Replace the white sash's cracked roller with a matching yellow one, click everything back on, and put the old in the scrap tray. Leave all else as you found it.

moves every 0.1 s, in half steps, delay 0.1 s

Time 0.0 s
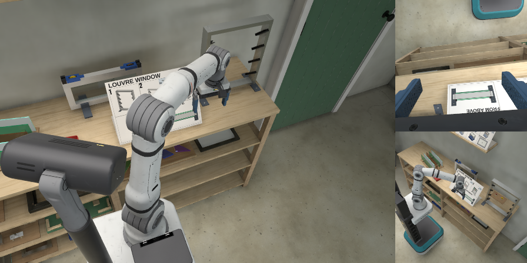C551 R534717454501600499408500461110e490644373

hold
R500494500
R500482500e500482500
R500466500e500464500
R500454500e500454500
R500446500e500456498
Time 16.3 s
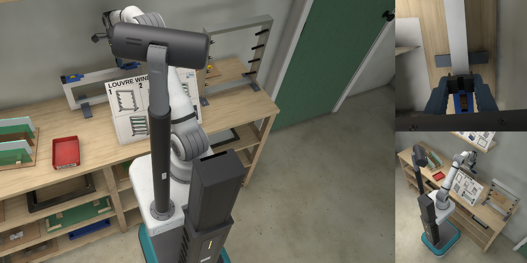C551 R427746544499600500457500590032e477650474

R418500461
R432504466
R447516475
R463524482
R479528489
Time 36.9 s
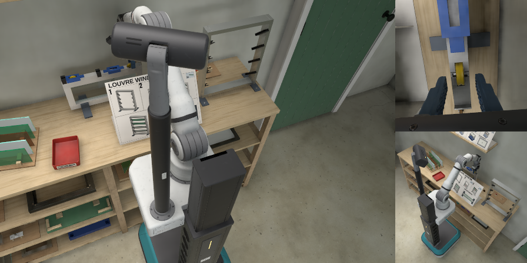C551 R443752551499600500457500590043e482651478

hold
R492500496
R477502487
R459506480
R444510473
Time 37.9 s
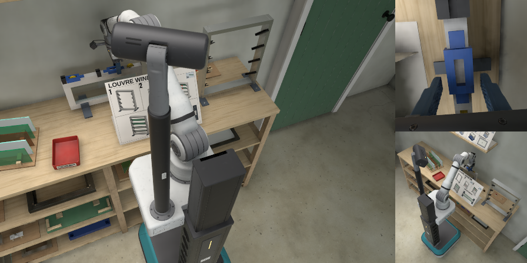C551 R425754543500600500457500590052e474653475

hold
hold
hold
hold
R500498500500500500460
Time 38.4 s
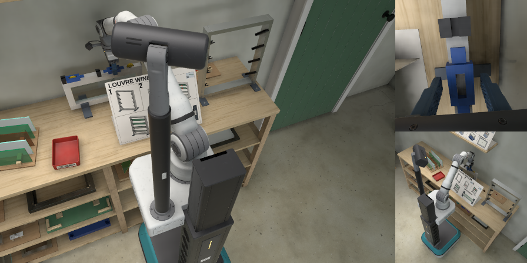C551 R422754541499600500457500590052e472654475

R500498500500500500460
R500498500500500500460
R500500498500500500460
R500500498500500500467
hold
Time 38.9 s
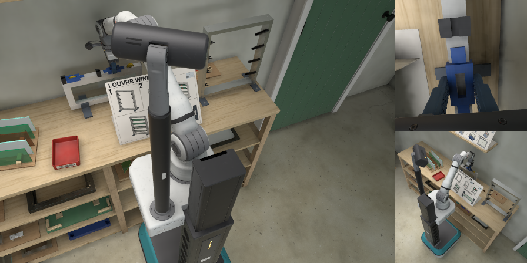C551 R422754541499600500457500590032e472654475

R502496500
R504480502
R512464507
R539468518
R564486530
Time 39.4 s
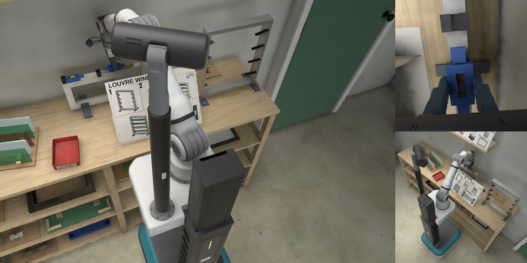C551 R424749542499600500457500590032e473652474

R572498534
R564502530
R545508519500500500500
R525514512
R512512507
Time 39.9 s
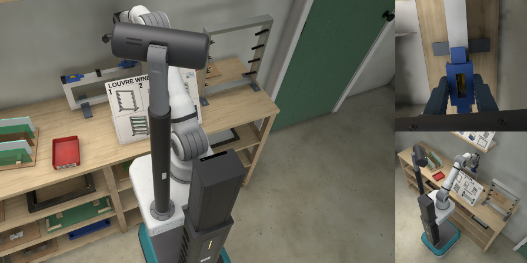C551 R440750549499600499457500590032e481650477

hold
hold
hold
R498504498
R498510498
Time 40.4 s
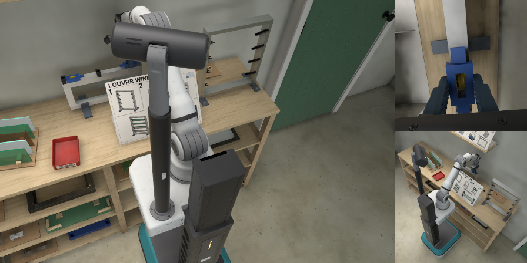C551 R441751550499600499457500590032e482651477

R500512500
R502510502
R504508502
R502508500
R500508500
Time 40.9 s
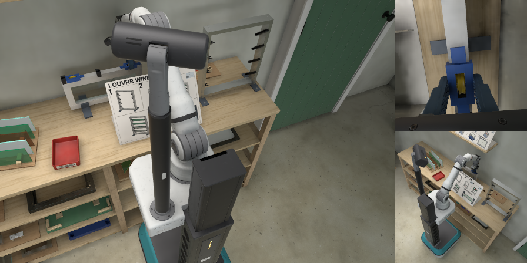C551 R441754550499600499457500590032e481652478

R500508500
hold
hold
R500502500
R500500500
hold
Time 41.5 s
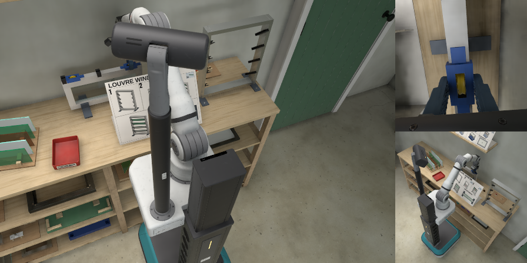C551 R441754550499600499457500590032e481652478

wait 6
R500500500500500500520
hold
hold
hold
R500500500
hold
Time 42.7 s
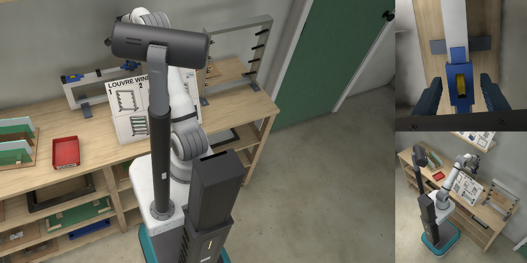C551 R441754550499600499457500590052e481652478

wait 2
R483500491
R461500482
R438502470
R424502463
R416500461
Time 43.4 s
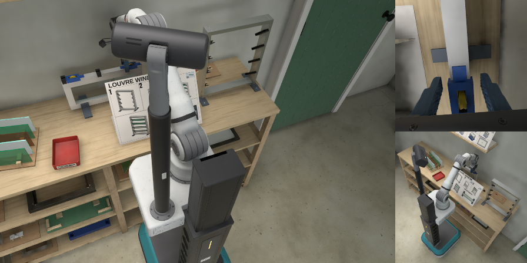C551 R433754547499600499457500590052e477653477

R412500459
R418500461
R428500466
R446498473500500502500
R463500480
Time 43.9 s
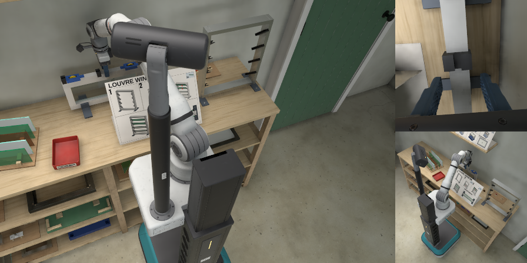C551 R412755537500600500457500590052e467656473

R481500491
hold
hold
hold
hold
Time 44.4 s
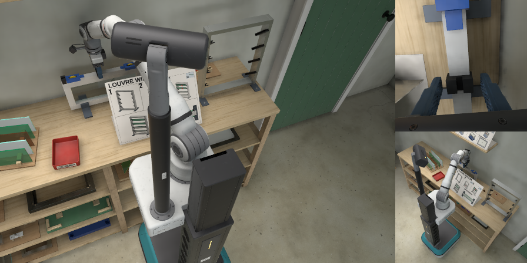C551 R407755534499600499457500590052e464657472

R500500500500500500460
R500500500500500500460
R500500498500500500460
R500498498500500500460
R500498500500500500461
hold
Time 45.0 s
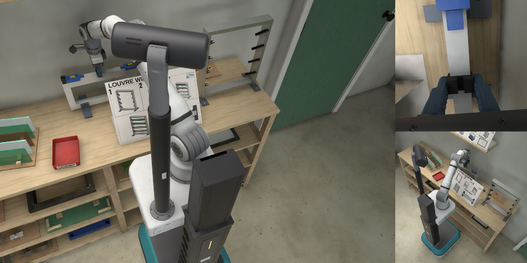C551 R407755534499600499457500590033e464657472

R502498500
R500480500
R504464500
R523466509
R547480521
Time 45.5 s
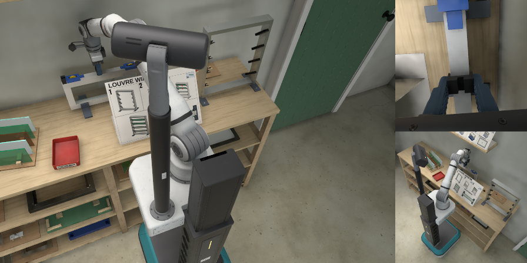C551 R407751534499600499457500590032e465656471

R570492534
R584496541
R592496542
R594496542
R592500542
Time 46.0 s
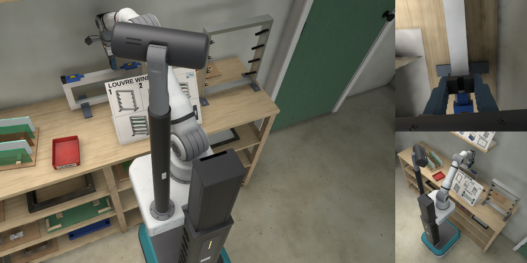C551 R425748543499600499457500590032e475651474

R588500543
R578498539
R566496532
R549504523
R531510514
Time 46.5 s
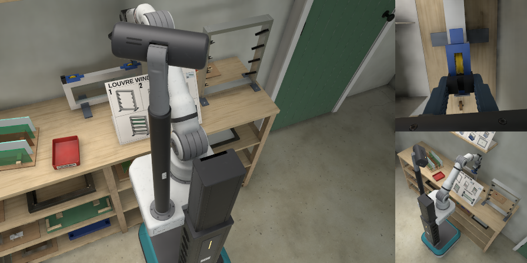C551 R447748553499600499457500590032e485650478

R516510507
R504502502
hold
hold
R500506500
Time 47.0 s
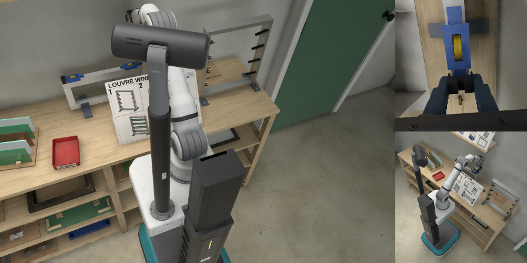C551 R451749555499600499457500590032e487650479

R500512498
R496516498
R494514496
R496514498
R500514498
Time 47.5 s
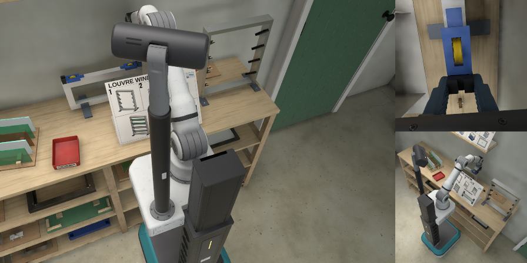C551 R451752555499600499457500590032e486651480

R500514498
R500514500
R500512500
hold
hold
R500504500
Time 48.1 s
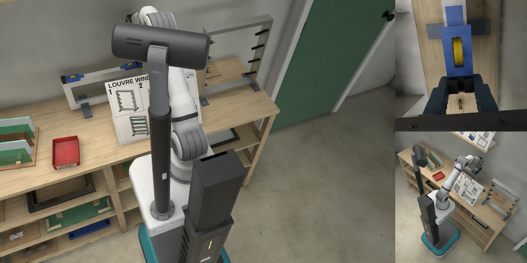C551 R451754555499600500457500590032e486652481

R500500500
R500498500
hold
hold
hold
R500498500500500500520
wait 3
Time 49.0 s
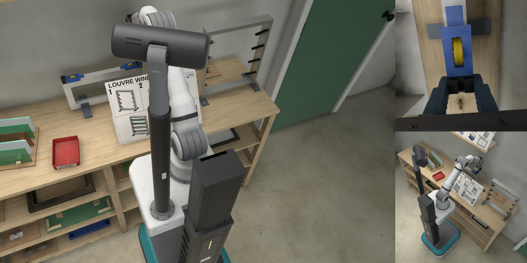C551 R451754555499600499457500590032e486652480

hold
hold
hold
hold
R502478500
R506458504500500500496
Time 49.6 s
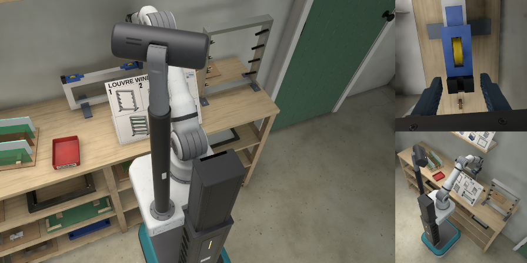C551 R451754555499600499457500590052e486651480

R519452509
R537470514500500500491
R557512519
R567550522500500500495
R571572526
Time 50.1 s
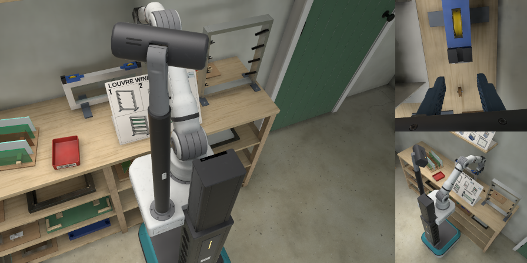C551 R460749558499600499457500590039e490649480

R570574528500500500495
R571574526
R571572522500500498496
R571574522
R571574524
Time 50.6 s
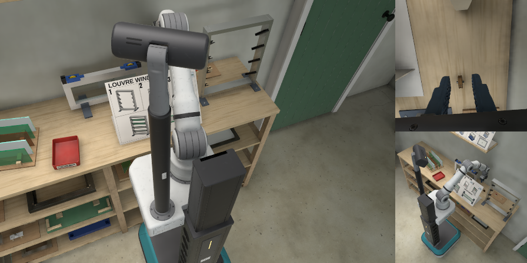C551 R479769565499600499457501590029e497657490

R563572522
R549568519
R529558512
R516544505
R506524498
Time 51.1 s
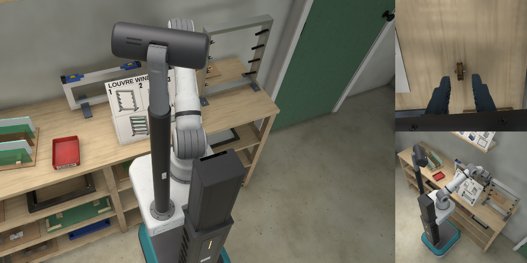C551 R492787570499600499457501590029e503668499

hold
hold
hold
R502506500
R504512502
R506514502
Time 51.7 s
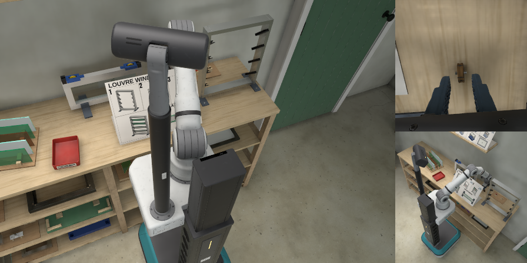C551 R492789570500600499457500590029e503670500

R504514500
R502514498
R502514498
R502512500
R500512500
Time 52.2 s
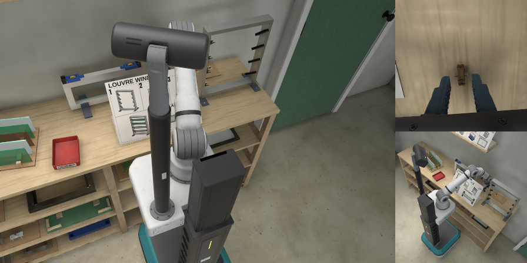C551 R493793570500600499457501590029e504672502

R500512500
R500512498
R500510500
R500510500
hold
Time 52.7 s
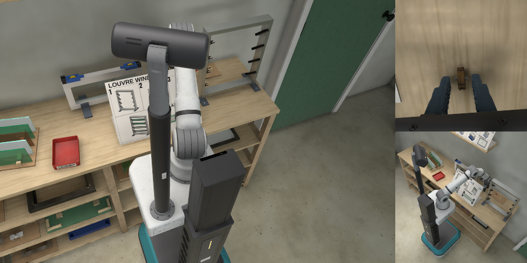C551 R493796570500600499457501590029e503674503

hold
R500500498500498502471
hold
R500500500500500500500
hold
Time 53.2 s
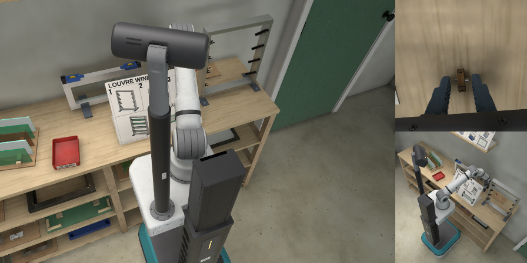C551 R493797570499600499456500590028e504675503

hold
hold
hold
hold
R498476498
R494450494
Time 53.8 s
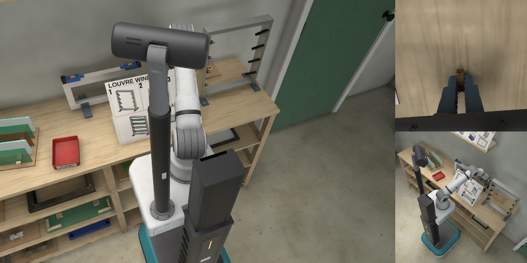C551 R493797570499600499456500590009e503675503

R481424481
R470412466
R459410455
R453416449500500500500
R449422445
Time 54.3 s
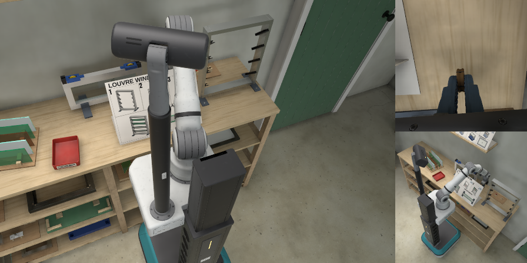C551 R487778564499600500456500590009e501660493

R445424443
R443426443
R439428442
R435434442
R431440442
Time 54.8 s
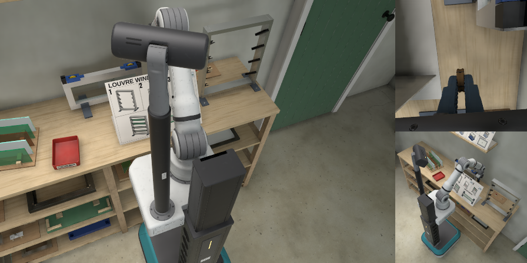C551 R473758549499600500456500590009e496645477

R425446443
R417452445
R411460449
R407470452
R405484454
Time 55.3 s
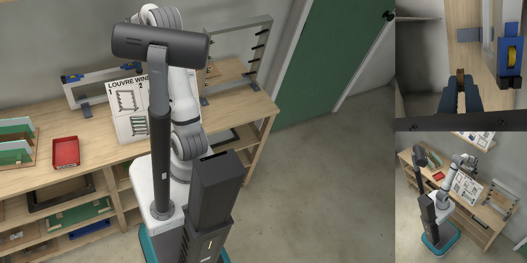C551 R452744534499600500456500590009e490638464

R402494456
R402504458
R404510456
R407518448
R411524441
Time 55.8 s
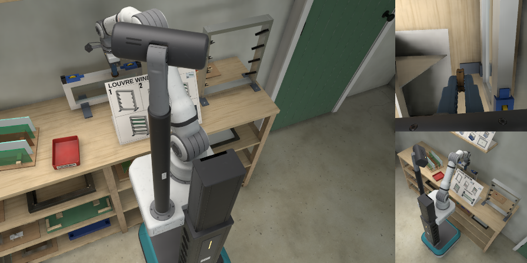C551 R426743522500600500456500590009e479640460

R418528433
R426532427
R435534420
R445536413
R451536409
